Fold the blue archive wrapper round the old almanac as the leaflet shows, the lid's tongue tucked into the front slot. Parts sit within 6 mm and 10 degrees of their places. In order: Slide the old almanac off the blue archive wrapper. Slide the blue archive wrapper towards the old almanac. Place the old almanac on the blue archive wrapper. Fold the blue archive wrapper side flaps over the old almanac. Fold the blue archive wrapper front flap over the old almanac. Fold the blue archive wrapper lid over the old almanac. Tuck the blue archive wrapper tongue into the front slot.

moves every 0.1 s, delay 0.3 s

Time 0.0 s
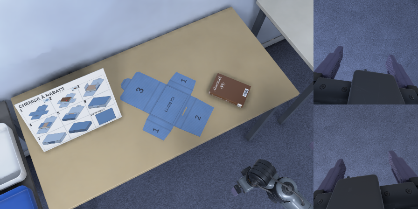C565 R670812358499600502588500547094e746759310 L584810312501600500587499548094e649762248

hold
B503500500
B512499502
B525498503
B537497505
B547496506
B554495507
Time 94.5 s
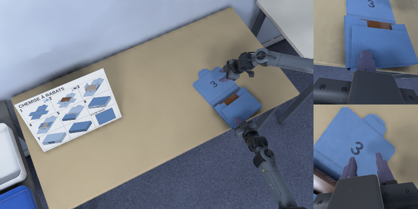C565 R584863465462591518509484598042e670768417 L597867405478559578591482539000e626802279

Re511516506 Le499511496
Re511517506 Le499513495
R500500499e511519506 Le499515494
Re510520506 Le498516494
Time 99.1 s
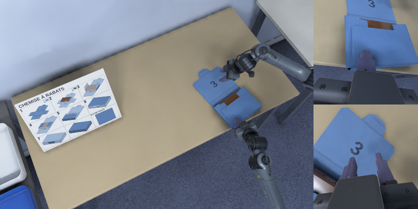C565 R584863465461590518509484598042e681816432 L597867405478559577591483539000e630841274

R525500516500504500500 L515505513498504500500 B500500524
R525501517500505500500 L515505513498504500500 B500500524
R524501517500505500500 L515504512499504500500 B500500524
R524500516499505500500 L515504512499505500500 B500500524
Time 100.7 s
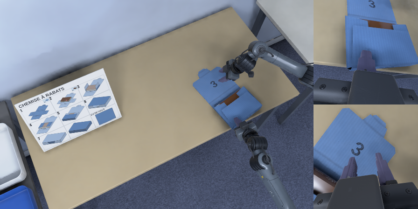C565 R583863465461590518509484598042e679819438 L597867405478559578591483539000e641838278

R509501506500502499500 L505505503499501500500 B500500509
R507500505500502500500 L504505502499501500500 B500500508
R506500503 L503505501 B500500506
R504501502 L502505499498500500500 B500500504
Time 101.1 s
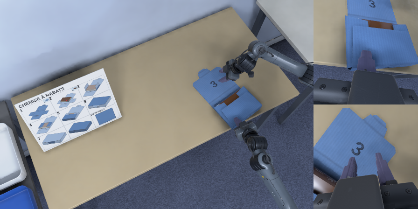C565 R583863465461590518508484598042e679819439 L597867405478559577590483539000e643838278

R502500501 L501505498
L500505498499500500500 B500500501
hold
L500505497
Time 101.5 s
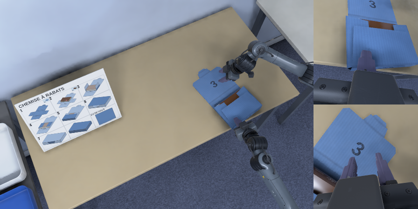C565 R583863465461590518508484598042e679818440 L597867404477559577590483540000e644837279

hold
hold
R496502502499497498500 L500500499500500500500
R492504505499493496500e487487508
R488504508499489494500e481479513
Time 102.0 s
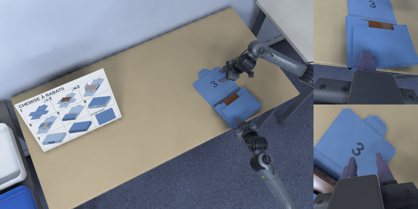C565 R583863465461590518508484598042e679818440 L597867404478559577590483539000e644837279

R486504512498486493500e475475514
R485504513497485493500e469474510
R485505513497485492500e464475504
R484505513498485492500
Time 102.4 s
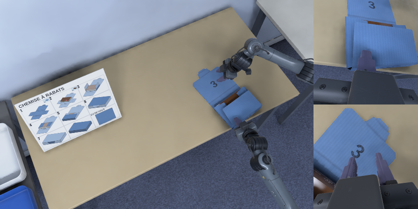C565 R580864466465593513497485599042e673813443 L597866404478559578590483539000e644837279

R484504513498485492500
R487504511498487493500
R489504510499489494500
R490503511499490495500
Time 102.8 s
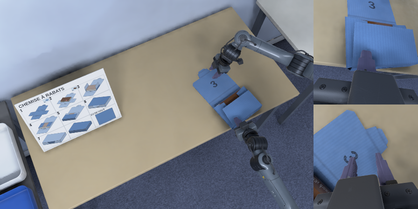C565 R573867472475597502473491596042e658802445 L597866404478559578590483539000e644838279

R489501515501492496500e464464486
R490502511501491496500e478477489
R493506504499490494500e491496493
R492506505499491494500e496511492
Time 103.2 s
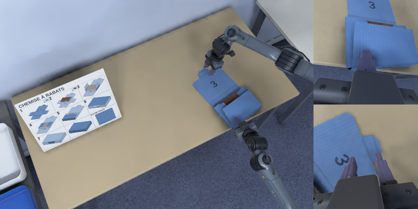C565 R567868477484599496455497589042e639787440 L597866404478559578590483539000e644838279

R495506506499493495500e497518489
R500504503498496496500e498514491
Re499507496
R501502502
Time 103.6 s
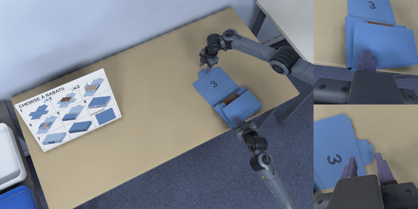C565 R562869481491599493443501582042e633783436 L597866404478559578590483539000e644838279

hold
hold
hold
hold
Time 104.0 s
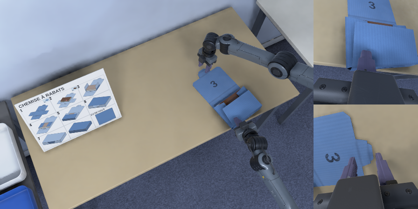C565 R562869481495599491440504580042e632786434 L597866404478559578590483539000e644838279

R502501501 L502503500 B500500501
R507500505500501500500 L504503503499501500500 B500500504
R513500510500502500500 L507503506499502500500 B500500509
R516500513500503500500 L510503509500503500500 B500500514
R517500512500503500500 L511503510500503500500 B500500515
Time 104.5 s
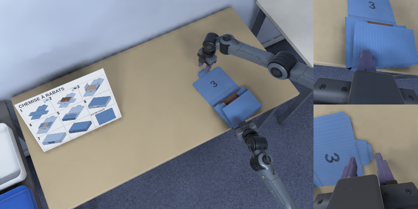C565 R562870481495600491440504580042e632786434 L597866404478559578590483539000e644838279

R515500510500503500500 L509503508 B500500513
R510500508 L506503505499502499500 B500500509
R504500503 L503503502
R501500500 L501503500500500500500
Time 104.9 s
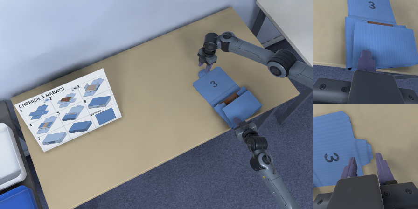C565 R562870481495600492440504580042e631785436 L597866405478559578591483539000e645837279

hold
hold
hold
L500499500500500500500
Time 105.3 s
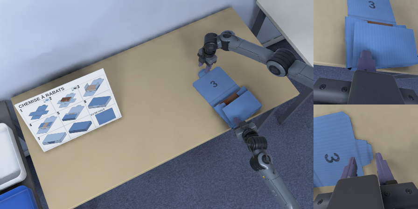C565 R562870481495600492440504580042e631785436 L597866405478559578590483539000e646837280

R500499500e500501501 Le500503500
Re500504502 Le499508501
Re500506503 Le499512501
Re500507503 Le500513501
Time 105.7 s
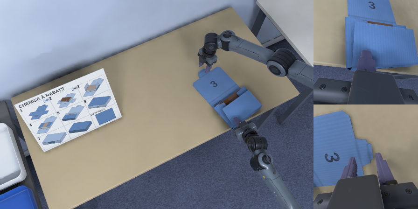C565 R563870481495600492440504580042e631785436 L597866404478559578590483539000e646837280

R500500500e500506502 L500502500e500511501
Re500504501 Le500507501
hold
hold
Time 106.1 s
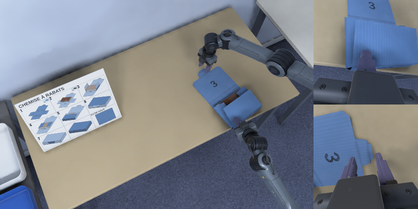C565 R563870481495600492440504580042e631787437 L597865404478559578591483539000e645841280

hold
L500504501499501500500
R500501500 L500507501499502500500e492497500
L500508502499502499500e489496498
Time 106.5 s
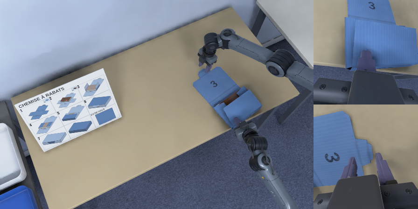C565 R563870481495600492440504580042e631788438 L597865404478559578591483539000e645843280

L500510502498502499500e490496500
Le494498500
hold
hold
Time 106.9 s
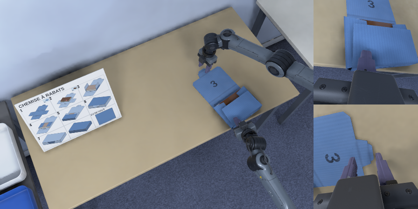C565 R562870481495600491440504580042e631788438 L596866405480559578591482537000e643842280

hold
Le494497498
Le482493493
Le474489491
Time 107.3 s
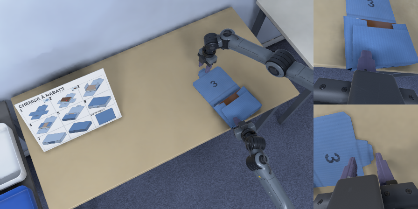C565 R563870481495600492440504580042e631789438 L596867405481560578592483536000e641841280

Le472486491
Le472484493
Le472482494
Le477484496
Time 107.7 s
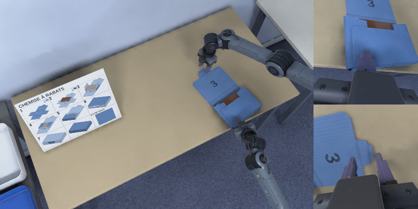C565 R562870481495600492440504580042e631789438 L596867405481560578592483536000e634838278

hold
hold
hold
R501499500
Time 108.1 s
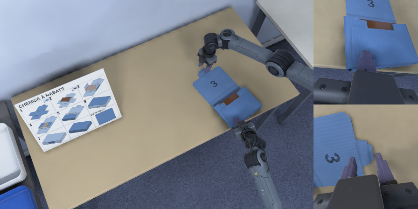C565 R562870481495600492440504580042e631789438 L596867405481560578592483536000e623831275

Re500501501 L501506499e499503500
Re500504502 Le497507500
Re500507502 Le497512500
Re500508502 Le498513501
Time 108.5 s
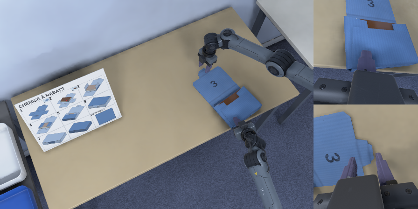C565 R563870481495600492440504580042e631789438 L596867405481560578592482536000e622831275

R500500500e500507502 Le499512501
Re500506501 L501507499e499510501
Le500506501
hold
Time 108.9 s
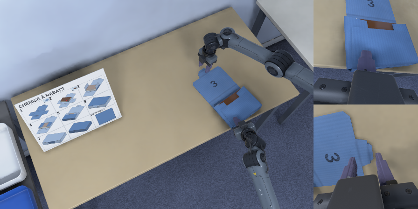C565 R563870482495600492440504580042e631791439 L596867405481560578592483536000e621835274

hold
hold
hold
R501509500500500498500e499507497
R501517500501500496500e497514493
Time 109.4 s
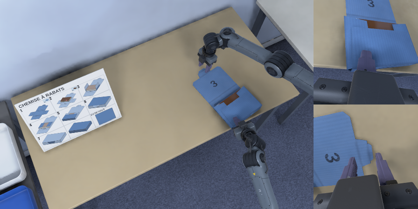C565 R562870482495600492440504580042e631793439 L596867405481560578592482536000e620837275

R500519499501500495500e496516491
R500518500501501495500e495514490
R500518500e497515491
R500516500501500499500e500514493
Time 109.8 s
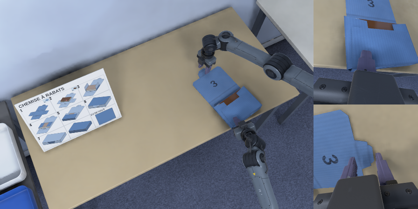C565 R563874482499600492440506580042e631796438 L596867405481560578592482536000e620837275

R501511500e500509496
Re500506498
hold
hold
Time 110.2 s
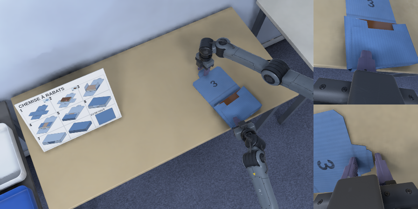C565 R562879482503600493441507581039e629801434 L596867405481560578592482536000e620837275

R502511499499500500495
hold
R502511499500500500495
hold
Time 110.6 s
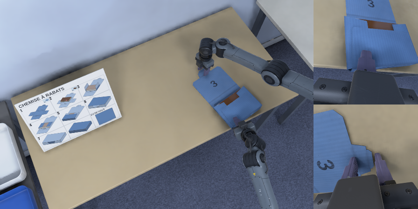C565 R562879482503600493441507581039e630802434 L596867405481559578592482536000e620838275

R504511496499500499495
hold
R505511495499499499495
hold
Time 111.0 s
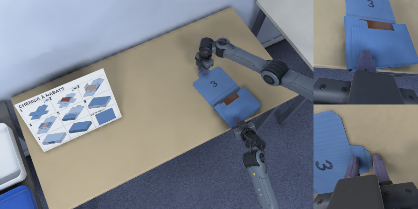C565 R561879483502600494441506581028e630802434 L596867406481560578592482536000e620838275

R505510494499500499495
hold
R505510495499500499495
hold
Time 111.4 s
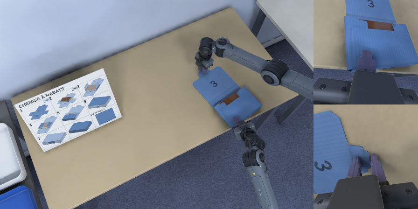C565 R561879483502600494441506581021e630802434 L596867406481560578592482536000e620838275

R505511494499500499495
hold
R506511494499499499495
hold
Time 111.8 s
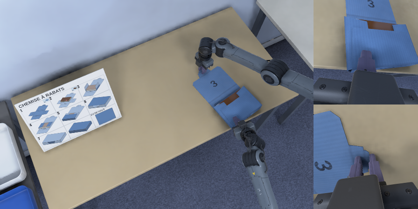C565 R561879483502600494441506581016e630802434 L596867406481560578592482536000e620838275

R506511493499500498496
hold
R506511493499500499496
R506511493499500499505
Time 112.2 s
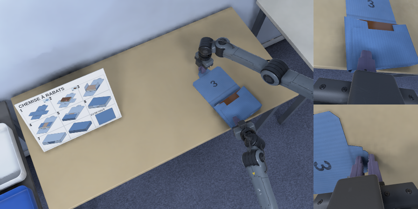C565 R561879483502600494441506581014e629802434 L596867406481560578592482536000e620838275

R507511492499499498505
R507511492498499498505
R507511492498500498505
R507511492499500498505
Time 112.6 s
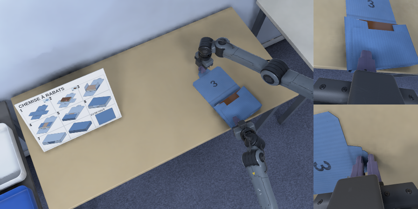C565 R561879483501600494441505581011e630802434 L596867406481560578592482536000e620838275

R507511491498499498505
hold
R508511491498500498505
hold
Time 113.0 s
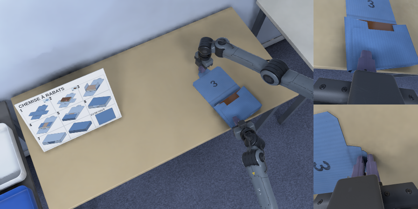C565 R561879484501600495441505581009e629802434 L596867406481560578592482536000e620838275

hold
R508511491499499498505
R508511491498499498505
R508511491498500498505
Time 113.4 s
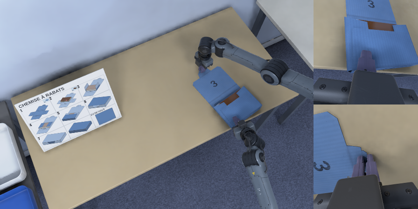C565 R561879484501600494441505581008e629802434 L596867406481560578592482536000e620838275

R507511491499500498505
R507511491498500498505
R507511491498500498490
hold
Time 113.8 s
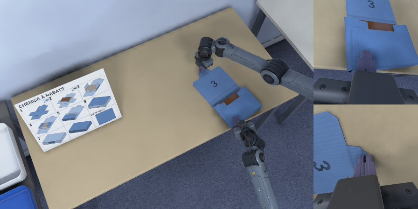C565 R561879484501600495441505581000e630802434 L596867406481560578592483536000e620838275

hold
R506504492498499498540e501505498
R505498492498499499540e502506499
R505495492499500500540e505508500
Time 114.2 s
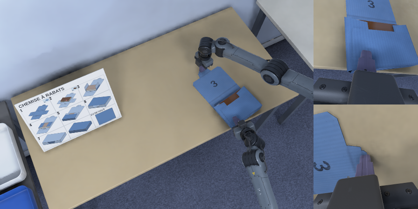C565 R561879484501600495442505581000e629802434 L596867406481560578592483536000e620838275

R506493494500500500540e507512501
R507496494501500500540e507515499
R507498493501500501540
R505499493500500501540
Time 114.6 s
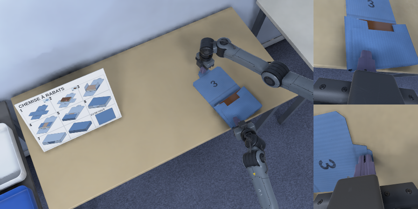C565 R563877481502600494441506581009e631805434 L596867405481559578592482536000e620837275

R505500496500501500535
R503502498
R502505499500500500500
R502506499
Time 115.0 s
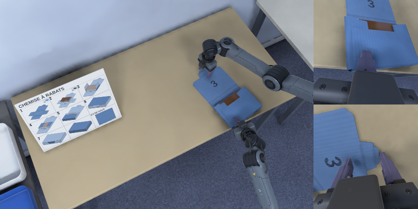C565 R565876479501600495441504581067e634811433 L596867406481559578592482536000e620837275

R502506499
R501506499
R502507498
R503505495
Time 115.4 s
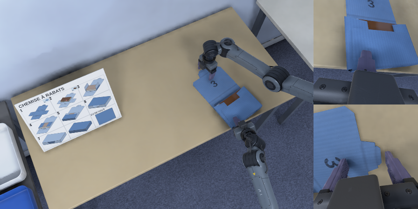C565 R566878478501600495442504581080e634813432 L596867406481559578592482536000e620837275

R505504493
hold
hold
R503504496
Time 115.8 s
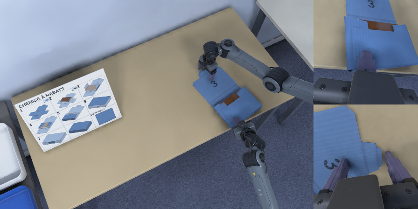C565 R566879478500600496442503581081e635816432 L596867406481559578592483536000e620837275

hold
R503504496499500499497
R503503496499500499509
hold
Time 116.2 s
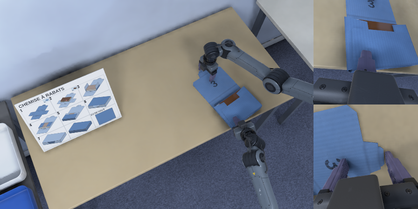C565 R566879477500600497442503581081e636816431 L596867406481559578592483536000e620837275

R502502496
hold
hold
hold
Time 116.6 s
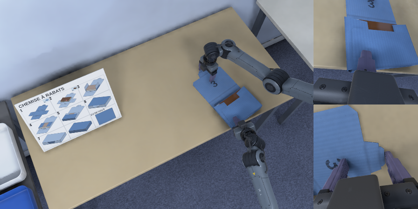C565 R567879477500600496442503581080e636817431 L596867406481559578592482536000e620837275

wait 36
R502502497496499503500
R502501498493500507500
R502501498492500509500
R502500498493500508497
R502498498495501505509
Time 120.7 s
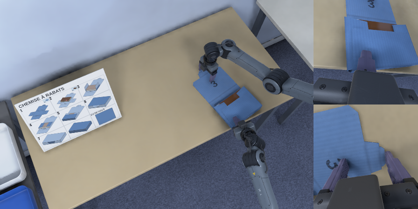C565 R567879477498600495442503581080e636817431 L596867406481559578592483536000e620837275

R502496498497501503500
R502494497
R503493496
R503492495
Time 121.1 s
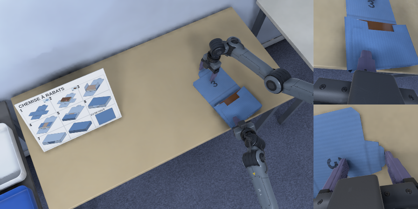C565 R567878477487598485441504581080e638818432 L596867406481559578592483536000e620837275

R503492495500500500497
R503494496500500500496
R502497497500500499509
hold
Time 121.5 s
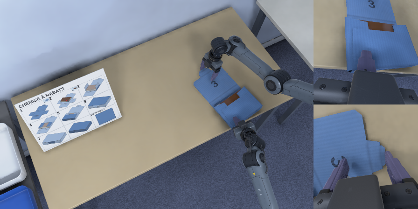C565 R568875476485598484442504581079e637818431 L596867406481559578592482536000e620837275

R501500499
R501500500500500500497
R501500499500500500497
R501501499
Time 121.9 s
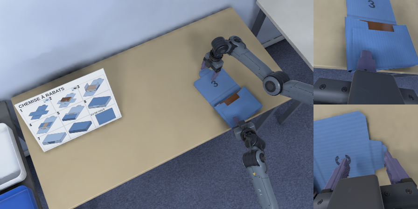C565 R568873475486598485442504581075e636818430 L596867406481559578592483536000e620837275

hold
R501501500500500500497
hold
hold
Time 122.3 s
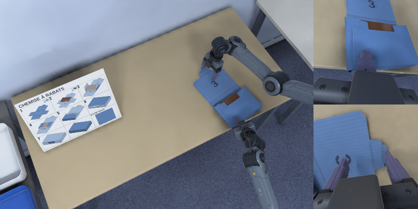C565 R568873475486598485442504581075e636818430 L596867406481559578592482536000e620837275

R501500499499500500496
hold
R500501499500500500497
R500501499
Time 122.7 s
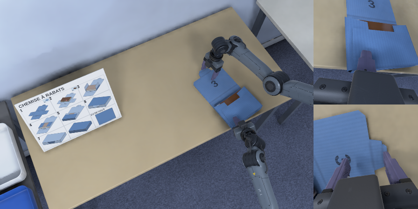C565 R568873475486598485442504581071e636818430 L596867406481559578592482536000e620837275

R501500499500500500497
R501500500
R501501500500500500497
hold
